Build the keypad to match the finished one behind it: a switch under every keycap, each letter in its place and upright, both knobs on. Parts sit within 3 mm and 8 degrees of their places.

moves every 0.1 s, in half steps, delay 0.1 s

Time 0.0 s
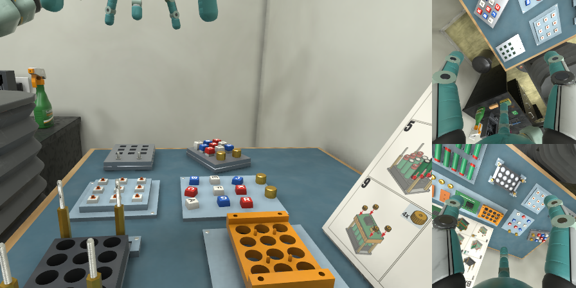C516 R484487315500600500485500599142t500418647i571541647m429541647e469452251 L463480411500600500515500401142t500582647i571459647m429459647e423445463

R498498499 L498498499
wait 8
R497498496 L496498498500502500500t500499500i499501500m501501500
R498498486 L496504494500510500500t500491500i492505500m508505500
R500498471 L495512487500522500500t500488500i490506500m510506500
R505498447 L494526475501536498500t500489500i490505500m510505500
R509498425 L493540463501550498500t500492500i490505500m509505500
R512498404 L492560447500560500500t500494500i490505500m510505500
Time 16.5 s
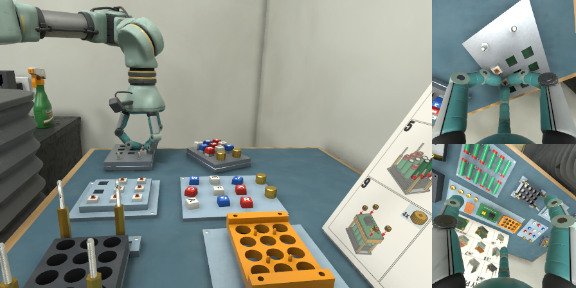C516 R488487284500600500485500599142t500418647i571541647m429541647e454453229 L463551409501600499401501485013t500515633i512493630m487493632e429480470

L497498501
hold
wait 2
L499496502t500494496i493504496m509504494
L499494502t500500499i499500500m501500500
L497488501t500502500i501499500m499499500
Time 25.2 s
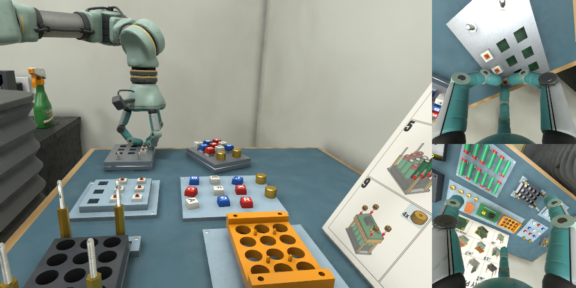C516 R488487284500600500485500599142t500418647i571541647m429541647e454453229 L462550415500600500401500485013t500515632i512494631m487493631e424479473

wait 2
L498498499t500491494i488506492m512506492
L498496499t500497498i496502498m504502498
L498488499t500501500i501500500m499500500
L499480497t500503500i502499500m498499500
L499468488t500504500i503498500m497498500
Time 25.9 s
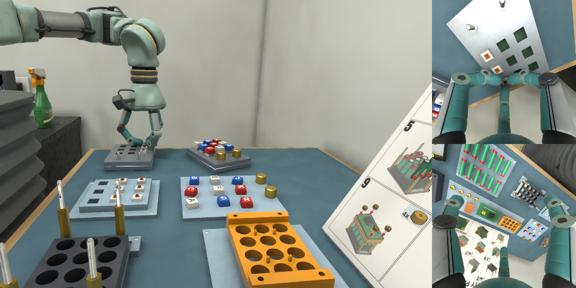C516 R489487284500600500485500599142t500418647i571541647m429541647e454453229 L462550415500600500401500485013t500515632i512494631m487494632e424479473

L499462475t500505500i505497501m496497501
L500464449i504497501
L502470421m498498501
L503480386
L504486360
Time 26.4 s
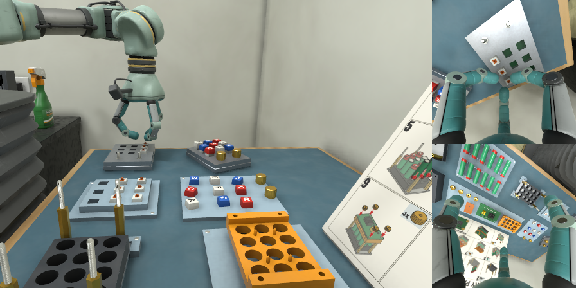C516 R488486284500600500485500599142t500418647i571541647m429541647e454453229 L463544407500600500401500485024t500520632i517491632m483491632e432475467

L503492344
L503498340
L503504349
L503510367
L501520394
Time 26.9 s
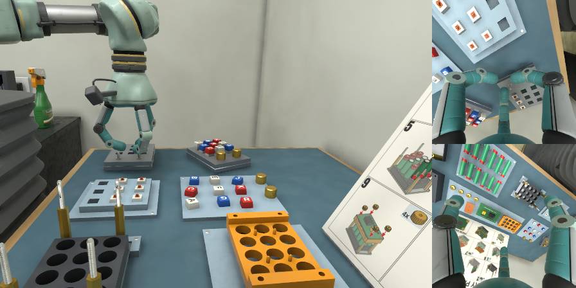C516 R489487284500600500485500599142t500418647i571541647m429541647e454453229 L464543380500600500401500485024t500521632i517490632m483490632e450476448

L501526423
L500532453
L500534478
L499528493
L497518501
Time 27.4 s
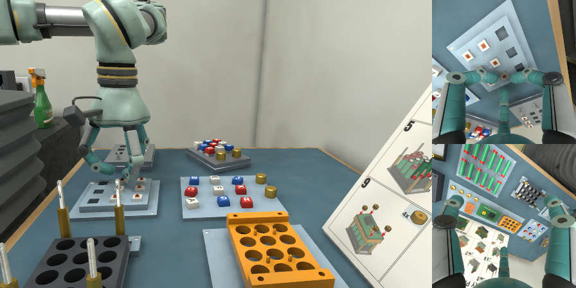C516 R489487284500600500485500599142t500418647i571541647m429541647e453453229 L465549364500600500401500485024t500521632i517490632m483490632e459481434

L499510502
hold
hold
hold
hold
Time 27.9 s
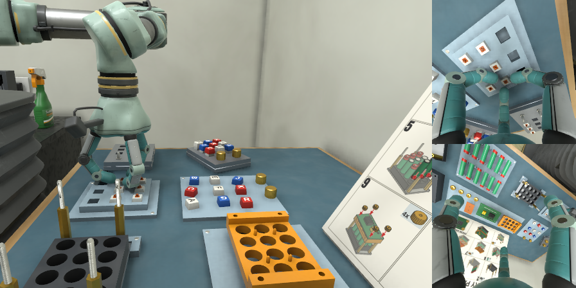C516 R489487284500600500485500599142t500418647i571541647m429541647e453453229 L465551364500600500401500485024t500521632i517490632m483490632e459482434

hold
L496498503
hold
hold
L498498504
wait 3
L497500501t500495500i497502500m504502500
L496504503t500494500i496502500
Lm504502500
Lt500496500i496502500m504503500
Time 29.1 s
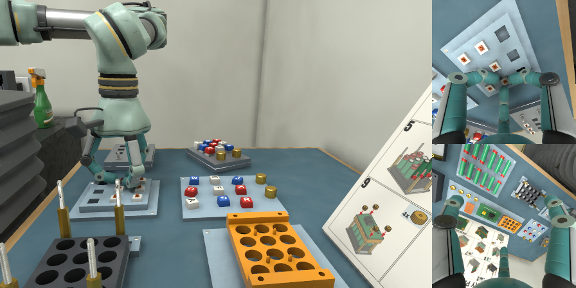C516 R489487284500600500485500599142t500418647i571541647m429541647e453453229 L465552365500600500401500485017t500516632i515492632m486492633e459482434

Lt500501500i496502500m504502500
Li498501500m504502500
Lt500499499i498501498m502501498
L497498501t500496498i495502496m505502496
L497490501t500494497i492504494m508504494
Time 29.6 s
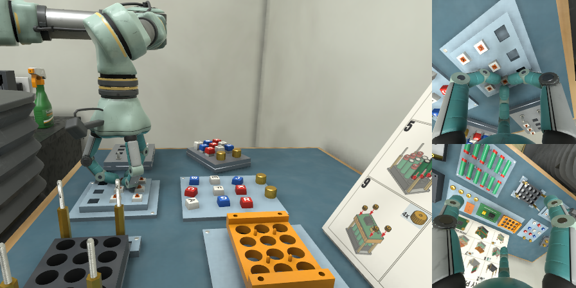C516 R489487284500600500485500599142t500418647i571541647m429541647e453453229 L465552365500600500401500485014t500515632i513493633m488493633e459482434

L497480501t500494497
L496466503
L495456511
L492454531
L489460557e470480554
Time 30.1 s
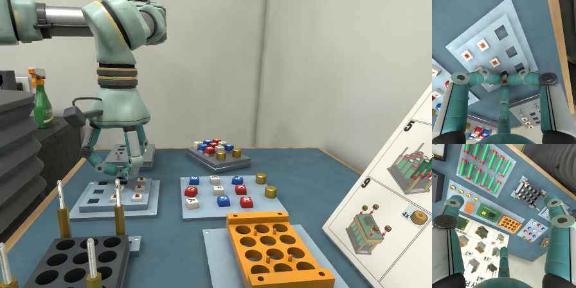C516 R489487284500600500485500599142t500418647i571541647m429541647e453453229 L464547365500600500401500485013t500515632i513493632m488493632e459479435

L482470589
L479480614
L473488636
L473494642
L473500636
